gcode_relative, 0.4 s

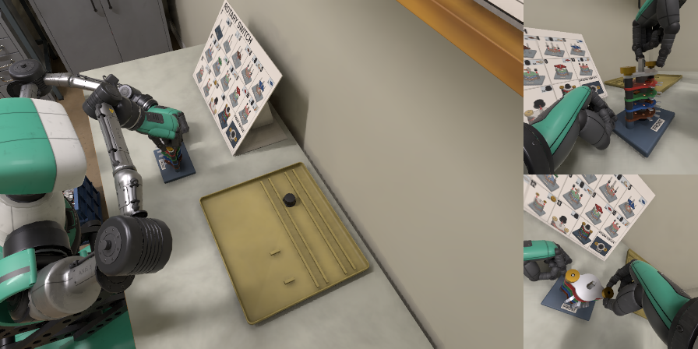R 480 34 131, 0 0 -100, 99 -12 0, 9, tips 12 30 125, 17 63 125, 6 45 69, -10 42 61, -21 41 56. L 517 127 24, 6 -74 -67, -78 39 -49, 0, tips 21 -44 80, 18 -45 124, 6 -43 74, -10 -40 67, -22 -39 60. Base. Camera 432 -577 806, 27 51 -82, 89 -45 2

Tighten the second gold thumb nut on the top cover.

T1 G91 G1 X0.0 Y0.0 Z0.0 A0.0 B0.0 C0.0 S16.6
T1 M100 (thumb) -4.6 -14.9 3.0
T1 M100 (index) -0.3 14.8 3.0
